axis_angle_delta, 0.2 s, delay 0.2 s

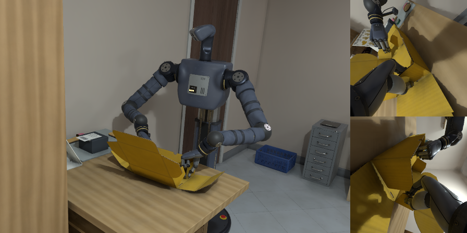R 583 -67 59, 73 -2 -68, 3 100 1, 0, tips 13 41 124, 22 53 125, 6 53 125, -10 43 56, -22 41 51. L 533 162 29, 21 -1 -98, 4 100 -1, 0, tips 17 -40 124, 24 -51 125, 6 -53 126, -11 -43 56, -22 -42 51. Base. Camera 1723 668 661, -86 -43 -27, -46 88 7

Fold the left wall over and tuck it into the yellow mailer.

right position: -1.7 -0.2 -3.2; rotation: -0.35 0.92 -0.18 1.4; gripper: 0.0; thumb: 0.8 3.5 -1.9; index: -0.3 -1.6 -0.7; middle: -0.1 -1.8 -1.0; ring: 0.0 0.0 0.0; little: 0.0 0.0 0.0
left position: 0.1 0.1 -0.9; rotation: 0.22 -0.97 0.09 1.0; thumb: 0.3 -3.2 -1.7; index: -0.6 1.7 -0.8; middle: -0.2 1.8 -1.2; ring: 0.0 0.1 0.0; little: 0.0 0.0 0.0
base: 0.0 0.0 0.0
